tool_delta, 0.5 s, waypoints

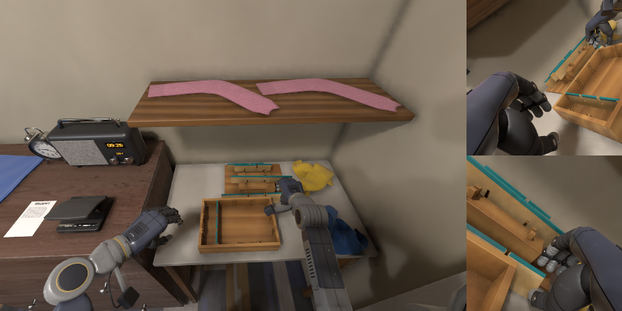R 184 635 432, -1 94 34, -4 -34 94, 32, tips 15 24 124, 21 71 125, 4 70 125, -13 71 122, -28 73 109. L -170 536 246, 27 88 39, -50 47 -72, 29, tips 15 -25 124, 21 -69 125, 4 -69 125, -12 -70 122, -28 -72 109. Base. Head -3 44. Camera 1473, 0 70 71, 100 0 0

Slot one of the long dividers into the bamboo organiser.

R500496508500500500501t500499499i500500500m500499500r500500500l501499500 L500500500500500500501t500500500i500500500m500500500r500500500l500500500 B500500500
